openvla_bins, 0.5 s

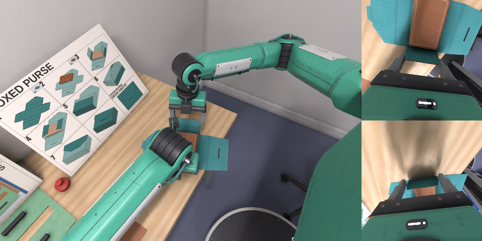R 24 4 727, 3 70 71, 99 9 -13, 88. L -3 146 633, 8 42 90, 99 10 -13, 85. Base. Camera 645, -6 -56 -82

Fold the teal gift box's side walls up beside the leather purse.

128 130 126 123 128 129 200 128 125 130 135 129 128 178 128 128 128
